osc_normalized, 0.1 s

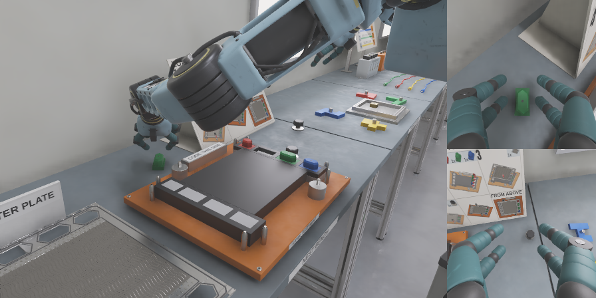R 520 -238 273, 64 6 -76, 10 -99 0, 50, tips 19 -33 131, 19 33 131, -19 33 131, -19 -33 131. L 604 290 73, 54 -35 -76, -54 -84 0, 42, tips 19 29 131, 19 -29 131, -19 -29 131, -19 29 131. Base. Camera -183 688 449, 71 -57 -41, -61 -79 4

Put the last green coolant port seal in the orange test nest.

[0.000, 0.000, 0.000, 0.000, 0.000, 0.000, 0.10, 0.000, 0.000, 0.000, 0.000, 0.000, 0.000, 0.000, 0.000, 0.000, 0.000, 0.000, 0.000, 0.000, 0.000, 0.000, 0.000, 0.000, 0.000, 0.24, 0.000, 0.000, 0.000, 0.000, 0.000, 0.000, 0.000, 0.000, 0.000, 0.000, 0.000, 0.000, 0.000, 0.000, 0.000]
